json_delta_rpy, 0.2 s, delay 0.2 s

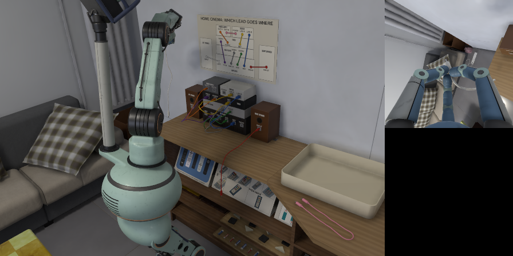R 526 493 519, 29 73 -61, -22 -57 -79, 3, tips 0 -9 146, 8 5 137, -10 2 137. Base. Camera -712 -991 923, 61 65 -45, 70 -71 -7

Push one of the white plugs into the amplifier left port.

{"arm": {"grip": 0.00}}
